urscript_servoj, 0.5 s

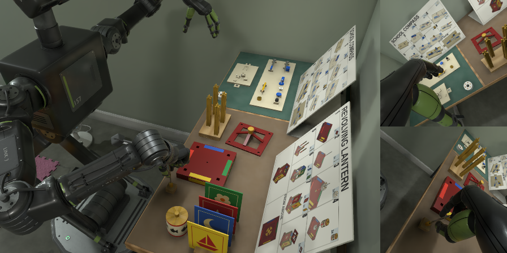R joints 77 47 -69 98 107 -74 -43, 456 -128 870, 0 0 -100, -1 100 0, 1, tips 16 35 123, 16 59 124, 6 43 74, -10 40 66, -21 39 59. L joints 5 93 38 120 95 -94 32, 350 383 1057, 0 0 -100, -100 0 0, 96, tips 15 12 123, 21 -106 124, 4 -106 125, -13 -107 122, -28 -104 102. Torso joints 293. Base. Camera 747 -643 1540, -30 70 -65, 92 38 -2
servoj([1.3461, 0.8128, -1.2098, 1.7098, 1.8695, -1.2955, -0.7443]) # right
rq_move(253) # right
set_thumb([0.016, 0.035, 0.123]) # right
set_index([0.016, 0.059, 0.124]) # right
set_middle([0.006, 0.043, 0.074]) # right
set_ring([-0.010, 0.040, 0.066]) # right
set_little([-0.021, 0.039, 0.059]) # right
servoj([0.0885, 1.6161, 0.6674, 2.0992, 1.6608, -1.6455, 0.5579]) # left
rq_move(0) # left
set_thumb([0.015, 0.012, 0.123]) # left
set_index([0.021, -0.106, 0.124]) # left
set_middle([0.004, -0.106, 0.125]) # left
set_ring([-0.013, -0.107, 0.122]) # left
set_little([-0.028, -0.104, 0.102]) # left
set_torso([0.293])
set_base([0.000, 0.000, 0.0000])

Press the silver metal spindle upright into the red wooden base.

servoj([1.3448, 0.8180, -1.2317, 1.7114, 1.8694, -1.2735, -0.7552]) # right
rq_move(255) # right
set_thumb([0.016, 0.040, 0.121]) # right
set_index([0.016, 0.054, 0.122]) # right
set_middle([0.006, 0.043, 0.072]) # right
set_ring([-0.010, 0.040, 0.064]) # right
set_little([-0.021, 0.039, 0.057]) # right
set_base([0.000, 0.000, 0.0002])
